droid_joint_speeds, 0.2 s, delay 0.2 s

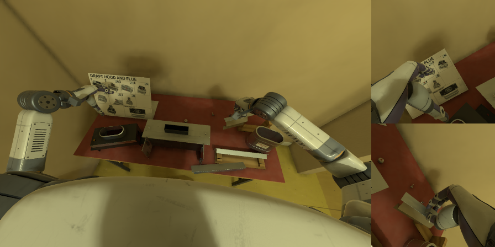R joints 37 50 -48 120 32 -76 30, 524 -216 271, 8 -19 -98, 93 36 1, 6, tips 16 36 124, 25 57 126, 6 58 125, -10 43 56, -22 42 50. L joints -13 45 32 117 64 -66 1, 469 435 331, 24 -19 -95, -97 3 -25, 96, tips 15 12 123, 21 -106 124, 4 -106 125, -13 -107 122, -28 -104 102. Torso joints 799. Base. Camera 119 8 777, 53 7 -84, 13 -99 0

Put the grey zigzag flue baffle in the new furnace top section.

[0.26, -0.79, -0.26, -0.05, -0.42, -0.83, 0.46, 1.00, 0.000, 0.000, 0.000, 0.000, 0.000, 0.000, 0.000, 0.000, 0.000, 0.000, 0.000, 0.000, 0.000, 0.000, 0.000, 0.00, 0.00, 0.00, 0.00, 0.00, 0.00, 0.00, 0.00, 0.000, 0.000, 0.000, 0.000, 0.000, 0.000, 0.000, 0.000, 0.000, 0.000, 0.000, 0.000, 0.000, 0.000, 0.000, 0.000, 0.000, 0.000, 0.00]
